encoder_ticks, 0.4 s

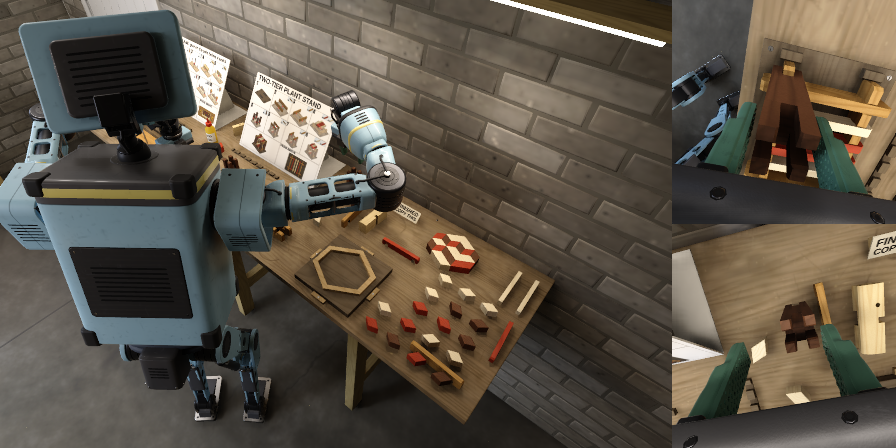R joints 124 85 -95 110 -96 94 -116, 416 -506 209, 15 -13 -98, -64 -77 0, 60. L joints 113 26 -98 101 -87 84 -56, 464 91 124, 0 1 -100, 77 -64 -1, 46. Torso joints 469. Base. Camera -680 -474 1076, 67 1 -74, 2 -100 0
3454,3015,968,3297,961,3121,726,60,3328,2349,932,3193,1054,3002,1411,46,469,0,0,2048

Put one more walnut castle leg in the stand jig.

3446,3054,967,3353,920,3098,743,60,3388,2385,974,3204,1111,3070,1405,46,469,0,0,2048
